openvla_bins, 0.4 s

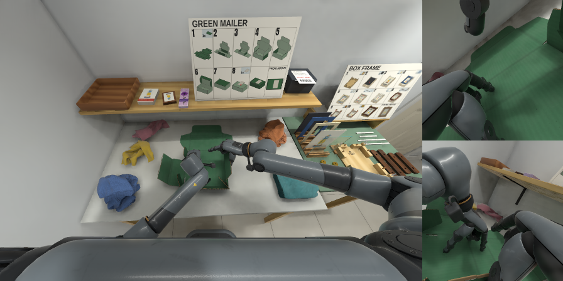R 44 78 685, -43 53 73, -73 -68 7, 69, tips 17 -11 121, 29 105 124, 6 44 75, -13 40 67. L -75 126 781, 0 60 80, 12 79 -59, 65, tips 14 8 123, 29 -103 125, 6 -44 73, -13 -41 65. Base. Head 0 53. Camera 715, 0 -60 -80

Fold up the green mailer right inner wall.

143 131 126 133 121 117 155 123 132 129 128 124 129 128 128 128 128 132 132 128 128 128 128 128 128 169 128 128 128 128 128 128 128 128 128 128 128 128 128 128 128 128 128
